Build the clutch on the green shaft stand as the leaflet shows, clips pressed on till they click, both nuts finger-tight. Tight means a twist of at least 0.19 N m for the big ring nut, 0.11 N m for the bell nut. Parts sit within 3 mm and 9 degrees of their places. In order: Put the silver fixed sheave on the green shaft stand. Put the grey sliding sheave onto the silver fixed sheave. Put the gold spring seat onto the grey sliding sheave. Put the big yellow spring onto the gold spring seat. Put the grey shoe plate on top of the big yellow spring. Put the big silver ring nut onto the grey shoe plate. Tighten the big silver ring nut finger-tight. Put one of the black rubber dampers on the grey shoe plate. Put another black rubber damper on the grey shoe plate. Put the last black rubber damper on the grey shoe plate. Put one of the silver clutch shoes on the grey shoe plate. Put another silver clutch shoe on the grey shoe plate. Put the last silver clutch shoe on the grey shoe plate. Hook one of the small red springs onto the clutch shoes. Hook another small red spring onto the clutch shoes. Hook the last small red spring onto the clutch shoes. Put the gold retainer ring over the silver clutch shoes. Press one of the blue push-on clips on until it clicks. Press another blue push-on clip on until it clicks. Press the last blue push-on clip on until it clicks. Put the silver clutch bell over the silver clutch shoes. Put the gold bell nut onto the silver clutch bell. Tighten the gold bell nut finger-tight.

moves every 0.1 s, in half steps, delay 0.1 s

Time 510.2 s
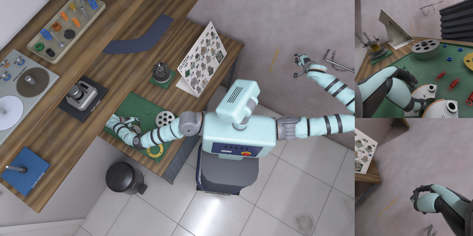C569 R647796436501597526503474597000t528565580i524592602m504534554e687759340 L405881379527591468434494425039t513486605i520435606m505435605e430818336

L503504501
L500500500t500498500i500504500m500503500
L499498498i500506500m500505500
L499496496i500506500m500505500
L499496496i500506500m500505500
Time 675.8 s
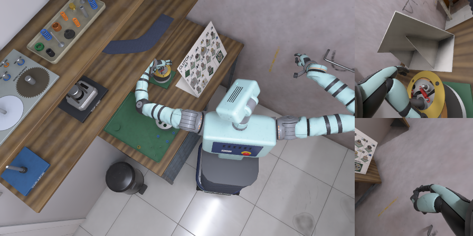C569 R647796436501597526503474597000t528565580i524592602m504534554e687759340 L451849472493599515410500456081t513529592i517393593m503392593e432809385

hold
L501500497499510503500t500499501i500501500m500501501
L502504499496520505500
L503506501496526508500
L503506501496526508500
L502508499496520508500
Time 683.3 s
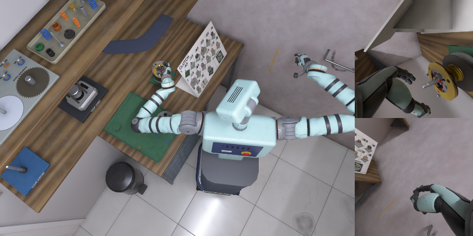C569 R647796436501597526503474597000t528565580i524592602m504534554e687760340 L451835461427537558441509420065t513500604i518422605m504422605e428818356

L502512484529510540500
L502518484525518534500
L501522487517526522500
L502524489509532511500e493484471
L503522491503534505500e491480475
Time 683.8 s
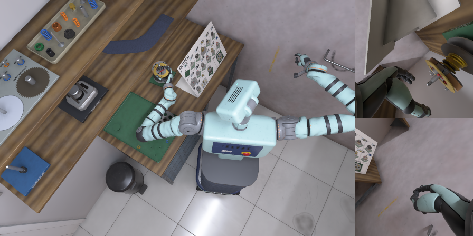C569 R647796436501597526503474597000t528565580i524592602m504534554e687760340 L452839458433501574426508433067t513500604i518421605m504421605e430822346

L503522493501536502500e496490476
L501522494501536502500e499494481
L500526493498534501500
L499534496498526501500
L500542500500518500500
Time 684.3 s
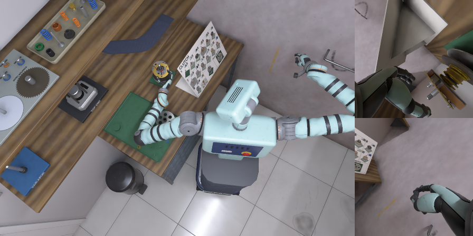C569 R647796436501597526503474597000t528565580i524592602m504534554e687760340 L454847457459500591409507459067t513500604i518421605m504421605e428817344

L501540504
L501536504
L501520502
hold
hold
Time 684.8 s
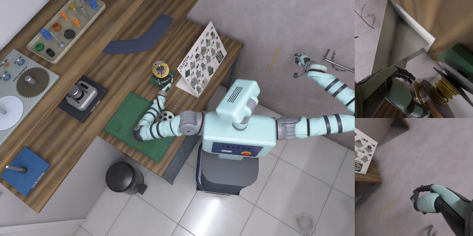C569 R647796436501597526503474597000t528565580i524592602m504534554e687760340 L454856458465500593407508465067t513500604i518421605m504421605e428819348

hold
L497494499t500496500i500504500m500503500
L497492499t500494500i500506500m500505500
L498492501m500505500
Lt500495500m500501500
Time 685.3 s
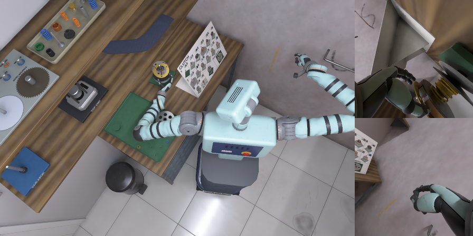C569 R647796436501597526503474597000t528565580i524592602m504534554e687760340 L453856458465500593407507465061t513497604i518424605m504424605e428818348

L499496503t500489500i500507500m500503500
L497496507t500499500i500501500m500501500
L496496508
L496496508
L496494508
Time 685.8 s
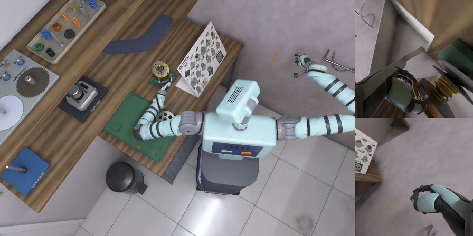C569 R647796436501597526503474597000t528565580i524592602m504534554e687760340 L453855460465500593407508465052t513492604i518429605m504427605e428818350

L497494507
L499490503499500498500
L500486500
L500484500497502499500
L498486501496502498500
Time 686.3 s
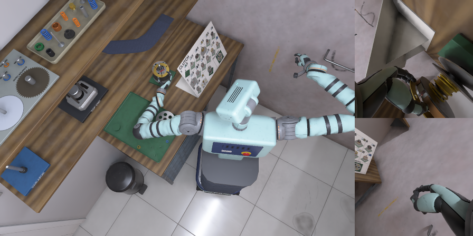C569 R647796436501597526503474597000t528565580i524592602m504534554e687760340 L452854462465501594407508465053t513493604i518428605m504427605e427817351

L498486501496500498500
L499486503494500499500
Lt499501500
hold
L499496498
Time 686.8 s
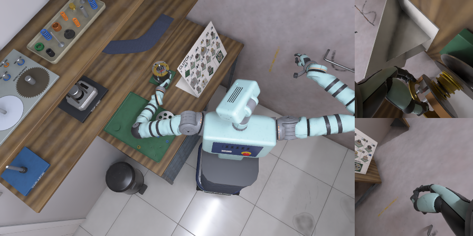C569 R647796436501597526503474597000t528565580i524592602m504534554e687760340 L452851463465506594407508465054t513494604i518428605m504427605e426815352

hold
Lt499503500i500497500m500498500
L499496503500498500500
L499494506t499503500
L499494506497500499500t499505500i500497500m500497500
L497494507i500498500m500498500
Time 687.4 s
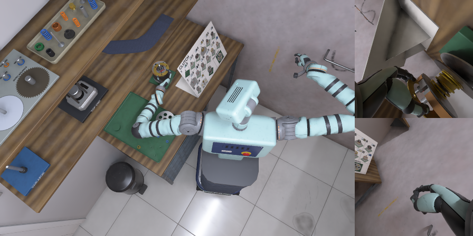C569 R647796436501597526503474597000t528565580i524592602m504534554e687760340 L452851464465506593407508464060t512497604i518425605m504425605e427815352

L497494507498500501500t500507500i500495500m500495500
L497496507498498501500t500505500i500497500m500497500
L497496507497498499500t500507499i500495500m500495500
L497494507497500499500t500502500
L497496507t500502500i500496500m500495500
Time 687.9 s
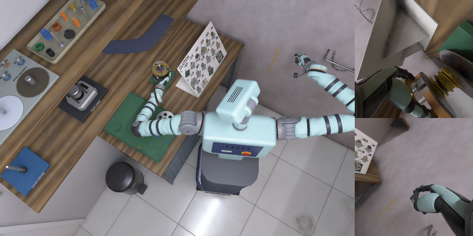C569 R647796436501597526503474597000t528565580i524592602m504534554e687760340 L451851467464509593407507464075t513506604i518418605m503419605e426815354

L497498507m500497500
L497496507t500502500i500497500m500496500
L496494505501500502500t500501500
hold
L500496500
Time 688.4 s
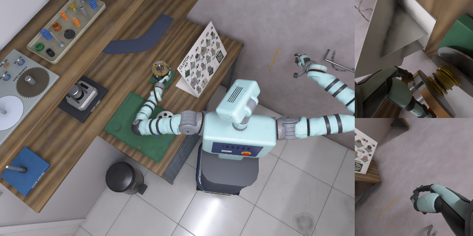C569 R647796436501597526503474597000t528565580i524592602m504534554e687760340 L450851469464508593407506464081t513508604i518414605m503414605e426814356

hold
hold
L501494497504502502500
L501490497511502505500
L501488497511500505500t499499500
L501486497509500503500
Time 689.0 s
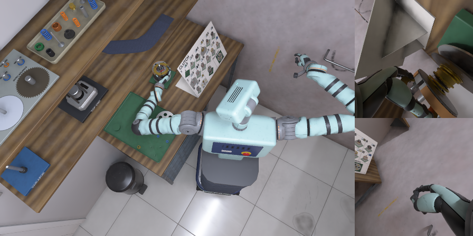C569 R647796436501597526503474597000t528565580i524592602m504534554e687760340 L450850469465503594407506465081t513508604i518414605m503414605e427814356

L501486497509500503500t499500500
L501488497507500503500i499499500
L501490497504500502500
hold
hold
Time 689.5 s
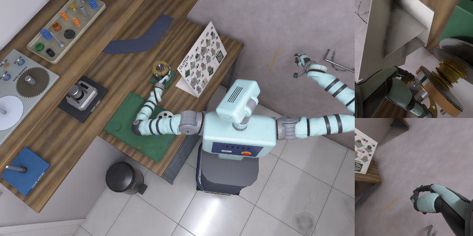C569 R647796436501597526503474597000t528565580i524592602m504534554e687760340 L450847469465497594406505465081t513507604i518414605m503414605e427815356

hold
L501496502500492500500i499500500e511526488
L501496504500484500500e524552482
L500496507500480500500i499501500
L500496507503480501500
L502496506503480501500
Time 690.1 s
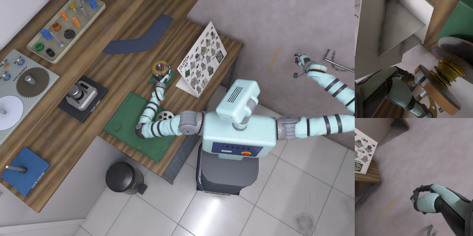C569 R647796436501597526503474597000t528565580i524592602m504534554e687760340 L449847470456497590410505456081t513507604i517414605m503414605e431824353

L502496506500480500500
L502496506500480500500
L500498507501480502500i500499500
L500498507501480502500
L500498507500480500500
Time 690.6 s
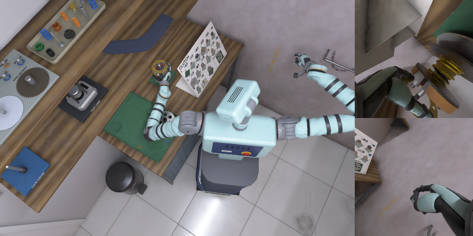C569 R647796436501597526503474597000t528565580i524592602m504534554e687760340 L449847472440496580420506440081t513507604i517414605m503414605e440836353

L500498507500480500500
L502496506500482500500
L501496502500490500500
hold
hold
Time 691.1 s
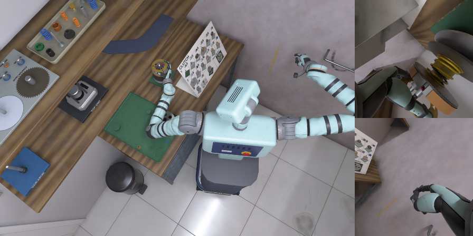C569 R647796436501597526503474597000t528565580i524592602m504534554e687760340 L449848474428496569431505428081t513507604i518414605m503414605e442839357

hold
L499500498m500501500
L499504498
L499506498
L499504498
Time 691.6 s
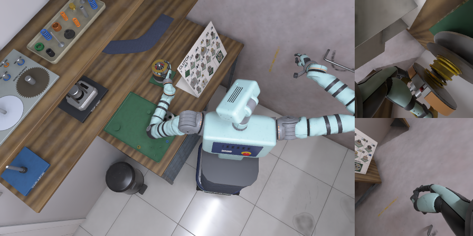C569 R647796436501597526503474597000t528565580i524592602m504534554e687760340 L449849474428496569431505428081t513507604i518414605m503414605e443839357

L499502498t499499500
L501502497i500500499
L501502497i500501499
Li500500499
L499498498i500498499
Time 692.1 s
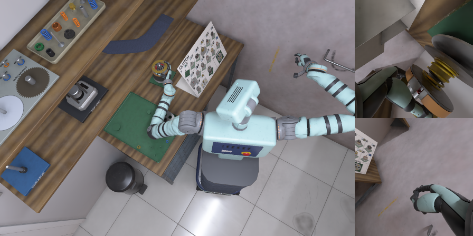C569 R647796436501597526503474597000t528565580i524592602m504534554e687760340 L449850474428496569431505428078t513507604i518417606m503414605e444840357

Li500497498
Lt500501500i500496497
Li500494497
Li500494496
L502498499499498498500t500500499
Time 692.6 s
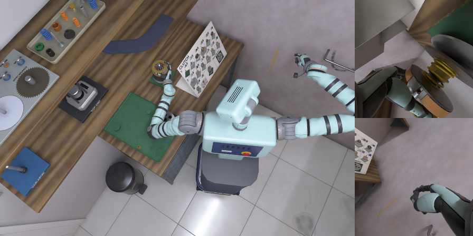C569 R647796436501597526503474597000t528565580i524592602m504534554e687760340 L448850474428496569431505428081t513507604i518414604m503414605e444840357

L502498499498498497500i499498499
L501498497495500496500i499501501
L501498497495500496500t499495502i499495498m500502500
L501498497496500493500t500488503i500501500m500504500
L499498498496500493500
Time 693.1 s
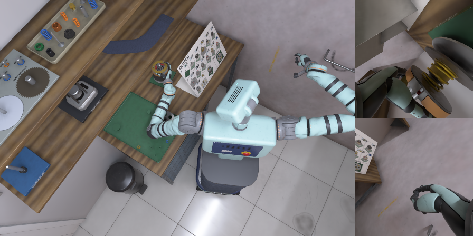C569 R647796436501597526503474597000t528565580i524592602m504534554e687760340 L449851474427502569431506427079t513504605i518409602m503416605e443839358

L499498498495500496500t500489502i500504502m500503501
L501498497495500496500t500488501i499506502m500504500
Lt500488499m500505500
Li500504502m500505500
Lt500518497i500500501m500494500
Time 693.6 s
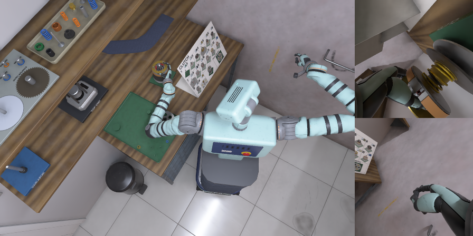C569 R647796436501597526503474597000t528565580i524592602m504534554e687760340 L449851474427506569432505427054t513486606i518416604m503422605e441837358

Lt500526497i500498501m500490500
Lt500522497m500492499
Lt499509498
Lt499500500
Lt500502499i500495498m500496500
Li500494498
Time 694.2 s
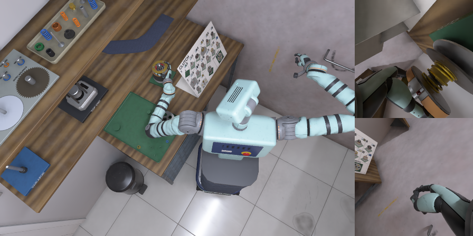C569 R647796436501597526503474597000t528565580i524592602m504534554e687760340 L449851474427506569432505427081t513509604i518414605m503413605e441837358

Li500494498
Li500495498
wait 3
Li499500500
hold
Li499501500
hold
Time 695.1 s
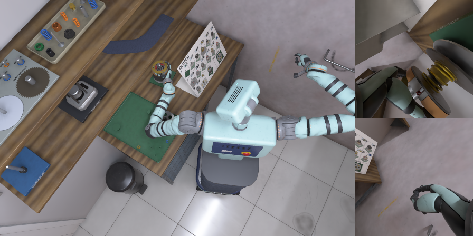C569 R647796436501597526503474597000t528565580i524592602m504534554e687760340 L449851474427506569432505427081t513511603i518408603m503410605e441837358

Li500501500
hold
hold
Li500501501
hold
hold
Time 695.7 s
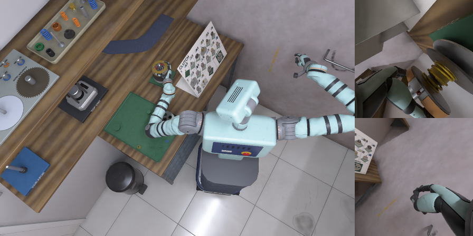C569 R647796436501597526503474597000t528565580i524592602m504534554e687760340 L449851474427506569432505427081t514511603i518409604m503410605e441837358

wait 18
Li500500499
Li500500499
Li500500499
Li500498498
Li500497498
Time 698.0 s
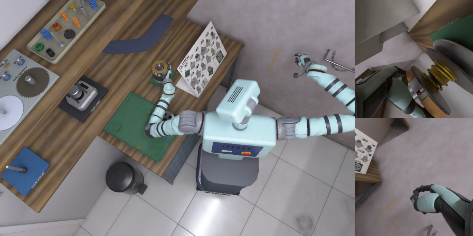C569 R647796436501597526503474597000t528565580i524592602m504534554e687760340 L449851474427506569432505427081t514511603i518413605m503410605e441837358

Li500496497
Li500495497
Lt499500500i500494496
Li500493496
Li500494496
hold
Li500499500
hold
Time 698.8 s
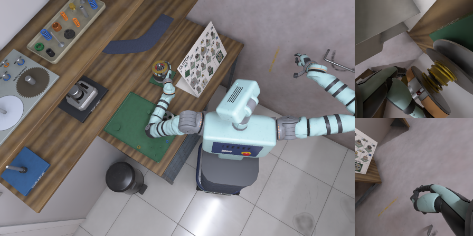C569 R647796436501597526503474597000t528565580i524592602m504534554e687760340 L449851474427506569432505427081t513511603i518405600m503410605e441837358

Lt500503498i499499499m501496498
Lt500505497i499497497m501495497
L501496497t500506497i499496497m500494497
L502496496t498508496i500494496m500492495
L504496495t499506497i500496498
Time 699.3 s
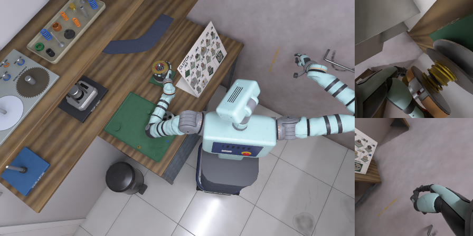C569 R647796436501597526503474597000t528565580i524592602m504534554e687760340 L449851474427506569432505427081t513517600i517402598m504404602e441837358

L504498495t502510493i500494496m500491494
L504498495t500505497i500498499m500496497
L506496494t500508493i500493495m500492494
L506496494t499504496m500494495
L504496492t500504496i500495496
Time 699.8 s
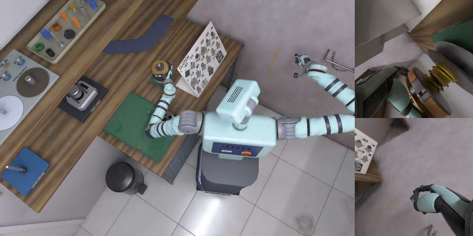C569 R647796436501597526503474597000t528565580i524592602m504534554e687760340 L450851473427506569432505427081t513527594i517396595m503395596e441838357

L504496492
L504496495
L504496495
hold
hold
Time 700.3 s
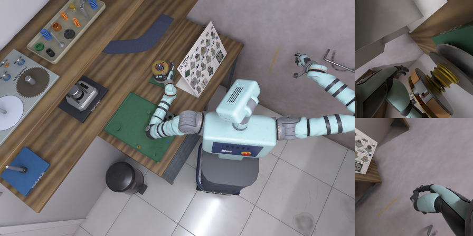C569 R647796436501597526503474597000t528565580i524592602m504534554e687760340 L451851471427506569432505427081t513530590i518391591m503390592e442838356

hold
L506482491
L512464485502498499500t500498502i500503503m500503503
L511446481499492496500t500492506i500509507m500509507
L507438478496488493500t500489508i500513509m500513509
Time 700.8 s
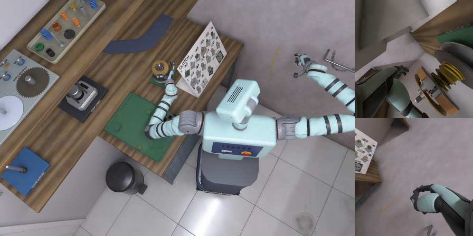C569 R647796436501597526503474597000t528565580i524592602m504534554e687760340 L453844469426508567434506425081t513528592i518394593m503393595e440836356

L502452477487488480500t500490507i500514509m500513509e480474506
L494470480479490466500i500512507m500513507
L492482481475492459500t500496502i500505503m500506503
L492488481473492456500t500496502i500505502m500505502
L491488479473494456500t500494503
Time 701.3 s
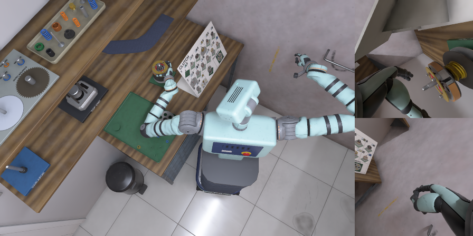C569 R647796436501597526503474597000t528565580i524592602m504534554e687760340 L452838463428542555443509418081t513517600i517409603m503409604e434828357

L489486481473494456500i500501500m500501500
L491486482473492456500t500492502i500509503m500505501
L491488482472492454500t500498501i500500501m500500501
L491488482472494454500t500492502i500503501m500503501
L488488482473494456500t500501500i500497499m500498500
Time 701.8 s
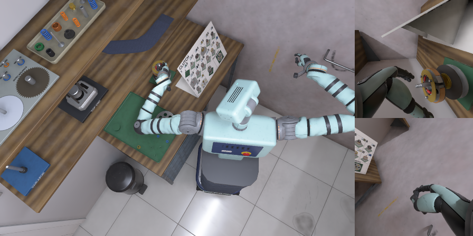C569 R647796436501597526503474597000t528565580i524592602m504534554e687760340 L450836458451580535452508413081t513509603i518412605m503412606e427816359

L488490482473494456500
L489490483473494456500
L489490483473492456500t500502500
L488492482474492457500
L490492485476494463500
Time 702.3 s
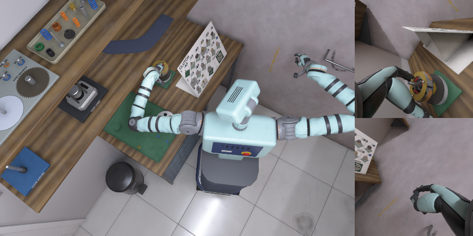C569 R647796436501597526503474597000t528565580i524592602m504534554e687760340 L448835453487599509461503408081t513511603i517415605m503410605e424805359

L494492487481496472500
L497494492492498484500
hold
hold
hold
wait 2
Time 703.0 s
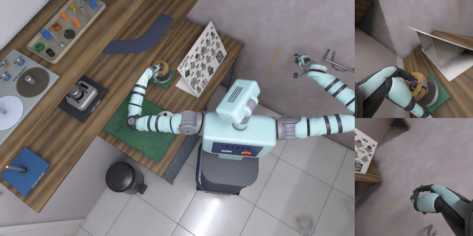C569 R647796436501597526503474597000t528565580i524592602m504534554e687760340 L447834451500600501462501407081t513511603i517415605m503410605e423803359

L503498498
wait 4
Li501496499
Li502496499m501500500
Lm502500500
Li502499500
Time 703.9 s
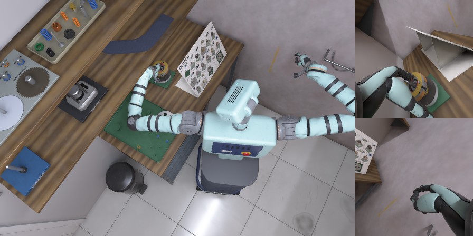C569 R647796436501597526503474597000t528565580i524592602m504534554e687760340 L447835451500600501462501407081t513510603i519412605m504410605e423803359

hold
Li501500500
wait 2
L499508469500512500500t500495501i500507501m500505500
L497520442500524500500t500489501i500513501m500511500
L495528424500532500500t500488501i500513500m500512500e509538441
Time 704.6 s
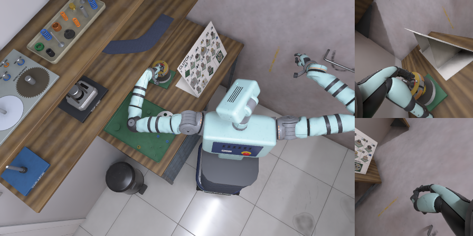C569 R647797436501597526503474597000t528565580i524592602m504534554e687760340 L447837445500600501455501411076t513506604i520418606m505415605e423805354

L496532414500536500500t500488500i500511500m500512500e514540438
L496534411498538501500t500489500i500511500m500512500
L496534411497538499500t500488500i500512500m500512500
L498536410497538499500t500488500i500512500m500512500
L496536411498538501500t500489500i500505500m500511500
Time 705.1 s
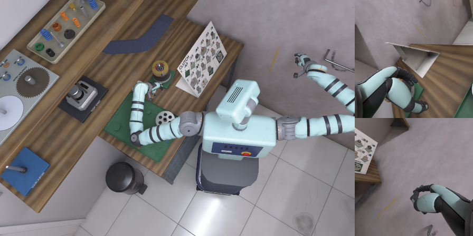C569 R647796436501597526503474597000t528565580i524592602m504534554e687760340 L446846424500600501429501429043t513489605i520435605m505432605e427813340

L495534410500540500500t500497500i500504500m500505500
L497534408499540498500t500497500i500502500m500504500e522510447
L496534411497538499500e522506450
L496534411498538501500t500490498i499505499m500505498e521500452
L496534411498538501500t500499500i500501500m500501500e521496452
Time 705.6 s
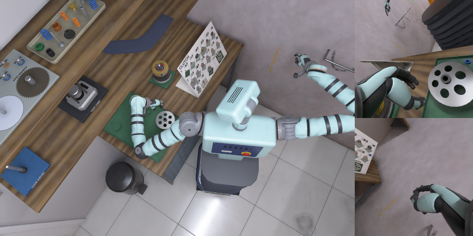C569 R647796436501597526503474597000t528565580i524592602m504534554e687760340 L444857398500600501407501462026t513480604i520442605m505442605e434816320

L496536411497538499500t500499500m500499500e522496457
L496536411497540499500t500502501
L496534411498540501500t500501500i500499500
L496534411498538501500
L497536416497536499500
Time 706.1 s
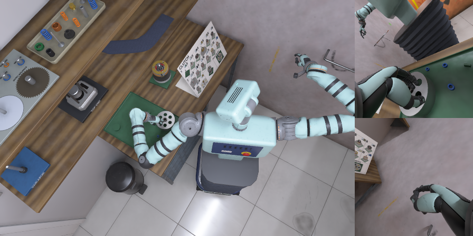C569 R647796436501597526503474597000t528565580i524592602m504534554e687760340 L443867374500600501400500497026t513480604i520442605m505441605e441815308

L497546435497528499500
L498552458498518501500e525528491
L499534481498510501500e518526498
L499510496
hold
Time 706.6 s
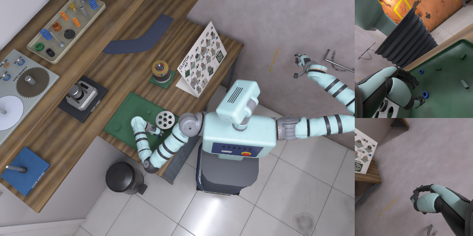C569 R647796436501597526503474597000t528565580i524592602m504534554e687760340 L442877364500600500401500512026t513480604i520442605m505441605e445819305

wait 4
L498498501
hold
hold
hold
L500510500
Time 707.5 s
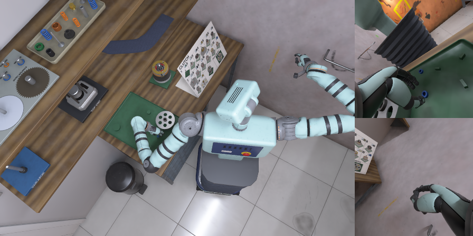C569 R647796436501597526503474597000t528565580i524592602m504534554e687760340 L442877364500600500401500512026t513480604i520442605m505441605e445819305

L500524500
L500526500
L500520500
L502512499
hold
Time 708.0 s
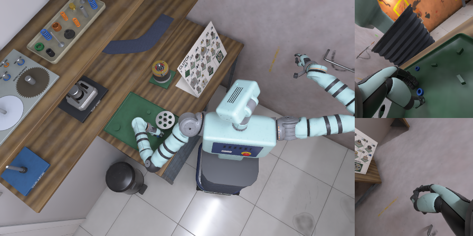C569 R647796436501597526503474597000t528565580i524592602m504534554e687760340 L442883364500600500401501512026t513480604i520442605m505441605e447823306

hold
L500498500t500498500i500503500m500503500
Lt500495500i500505500m500505500
hold
Lt500496500i500505500m500505500
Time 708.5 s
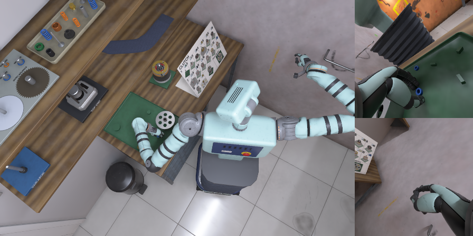C569 R647796436501597526503474597000t528565580i524592602m504534554e687760340 L442883364500600500401500512019t513477604i520446605m505445605e447823306

Lt500496500i500505500m500505500
Lt500496500i500505500m500505500
Lt500496500i500505500m500505500
Lt500499500i500502500m500505500
Lt500501500i500500499m500505500
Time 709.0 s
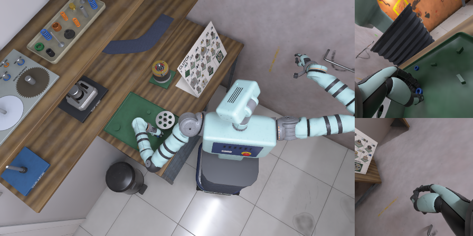C569 R647796436501597526503474597000t528565580i524592602m504534554e687760340 L442883364500600500401500512011t513475605i520451606m505452606e447823306

L500496500t500497499i499503499m500501499
L498478501t501492498i499505499m500501499
L499458503i499504499m500500499
L501450512t500494499
L503448527502498499500
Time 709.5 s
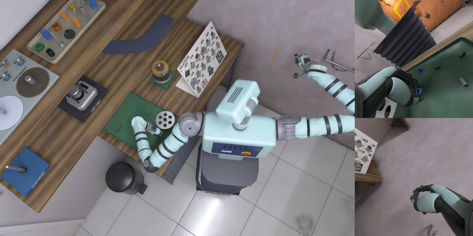C569 R647796436501597526503474597000t528565580i524592602m504534554e687760340 L442876365500600500401500512010t513474604i520451606m505452605e444817306

L504454553502496499500m500502499e469488530
L506460578500494500500t501494498
L508466591500494500500
L508468598500494500500
L508468598502492499500e464502579
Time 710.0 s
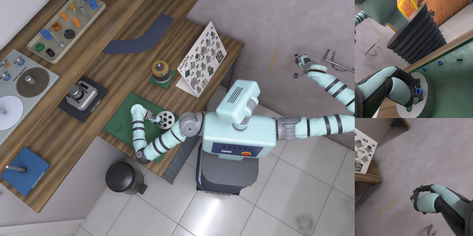C569 R647796436501597526503474597000t528565580i524592602m504534554e687760340 L444866386500600499400500508009t512474604i520451605m505452605e433814321

L509468597502492499500e471504579
L509468597503492501500e474500584
L509468597503492501500e477494585
L508468595502492499500e483494586
L508468595502492499500e489494589
